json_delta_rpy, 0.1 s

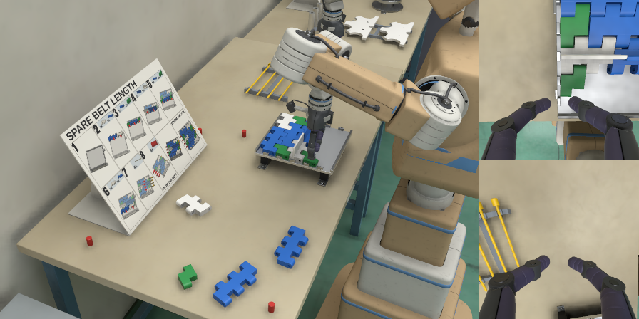R 441 -309 1002, 0 0 -100, -98 18 0, 24, tips 0 -21 146, 0 20 146. L 306 135 963, 0 0 -100, 10 -100 0, 23, tips 0 21 144, 0 -19 144. Base. Camera -55 1247 1830, 37 -70 -61, -88 -47 0

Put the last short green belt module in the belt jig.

{"right": {"position": {"x": -0.1, "y": 0.4, "z": 0.1}}, "left": {"position": {"x": 1.5, "y": 13.1, "z": 1.9}, "rotation": {"roll": 0.0, "pitch": 0.0, "yaw": 4.0}, "grip": 0.07, "index": {"index_x": 0.0, "index_y": -1.1, "index_z": 1.0}}}
